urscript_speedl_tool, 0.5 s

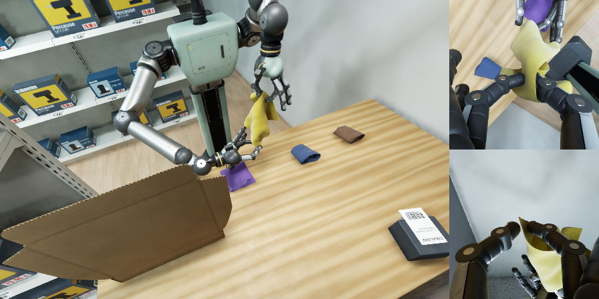R 56 606 545, 93 0 36, -36 0 93, 6, tips 0 -14 144, 23 99 133, 0 10 146, -23 99 132. L 93 423 600, -8 99 -11, -83 0 56, 0, tips 0 12 143, 23 -77 145, 0 -5 143, -23 -77 145. Base. Camera 805, -9 74 66, 99 12 0

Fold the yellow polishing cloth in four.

speedl(in_tool([0.000, 0.000, 0.000, 0.00, 0.00, 0.00]), a=5) # right
rq_move(247) # right
set_thumb([0.000, 0.005, 0.001]) # right
set_index([0.000, 0.000, 0.000]) # right
set_middle([0.000, -0.003, 0.002]) # right
set_ring([0.000, 0.001, -0.001]) # right
speedl(in_tool([0.000, 0.000, 0.000, 0.00, 0.00, 0.00]), a=5) # left
rq_move(255) # left
set_thumb([0.000, 0.000, 0.000]) # left
set_index([0.000, 0.000, 0.000]) # left
set_middle([0.000, 0.000, 0.000]) # left
set_ring([0.000, 0.000, 0.000]) # left
set_base([0.000, 0.000, 0.000])
